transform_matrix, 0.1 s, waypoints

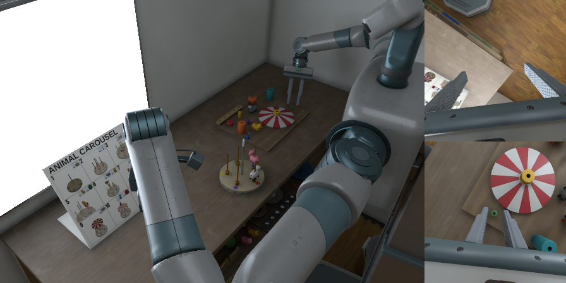R 459 -622 810, -8 34 -94, 97 22 0, 32. L 384 480 1154, 0 0 -100, -55 83 0, 128. Base. Camera 19 877 1818, 39 -67 -63, -86 -50 -1
right matrix: -0.210 0.975 -0.076 0.459 0.913 0.224 0.340 -0.622 0.349 0.002 -0.937 0.810; gripper: 0.032
left matrix: -0.834 -0.552 0.003 0.384 -0.552 0.834 0.001 0.480 -0.002 -0.001 -1.000 1.154; gripper: 0.128
base: 0.000 0.000 0.000

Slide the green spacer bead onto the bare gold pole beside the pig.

right matrix: -0.211 0.975 -0.076 0.458 0.914 0.224 0.338 -0.623 0.347 0.002 -0.938 0.785; gripper: 0.008
left matrix: -0.840 -0.542 -0.007 0.384 -0.542 0.840 0.000 0.480 0.006 0.004 -1.000 1.154
